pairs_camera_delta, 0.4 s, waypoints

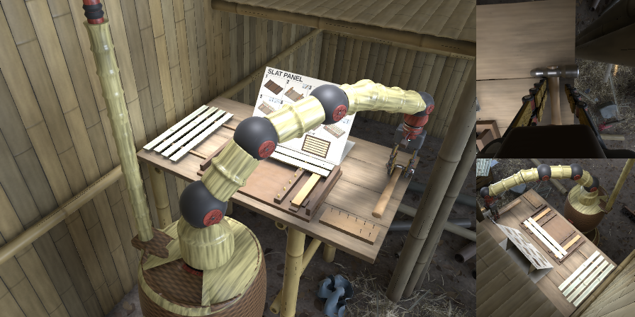R 600 42 1413, 1 80 60, 83 33 -44, 42. Base. Camera 1713, -2 -80 -61

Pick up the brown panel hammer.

position x=+1 y=+8 z=+5 rotation rx=+0.1 ry=+0.1 rz=-0.2 | base forward=+0 left=+0 turn_left=+0.0
